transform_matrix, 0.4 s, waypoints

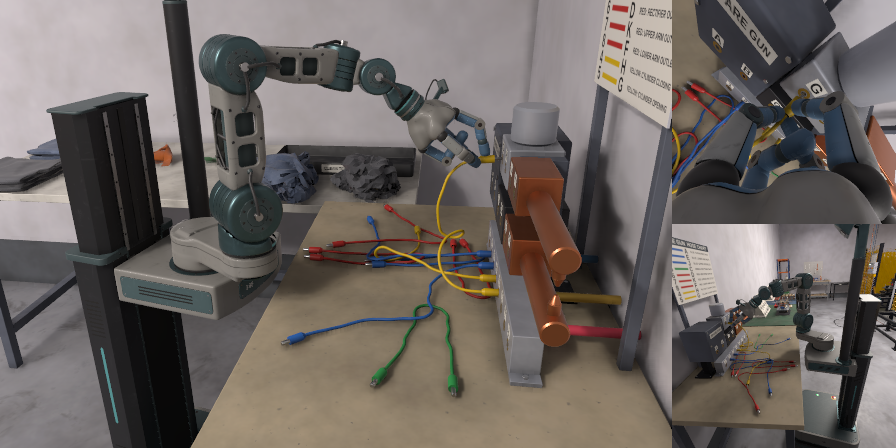R 595 198 269, 72 26 -65, 34 -94 0, 0, tips 0 -12 159, 27 0 157, 0 7 156, 23 0 98. Base. Camera 758 -962 601, -35 86 -38, 93 36 -2
matrix: 0.611 0.337 0.716 0.595 0.220 -0.941 0.255 0.198 0.760 0.002 -0.650 0.269; gripper: 0.000; thumb: 0.000 -0.012 0.159; index: 0.027 0.000 0.157; middle: 0.000 0.007 0.156; ring: 0.023 0.000 0.098
base: 0.000 0.000 0.000

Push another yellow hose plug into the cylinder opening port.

matrix: 0.611 0.338 0.716 0.598 0.221 -0.941 0.256 0.199 0.760 0.001 -0.649 0.269; thumb: 0.000 -0.007 0.155; index: 0.031 0.000 0.159; middle: 0.000 0.000 0.151; ring: 0.023 0.000 0.099
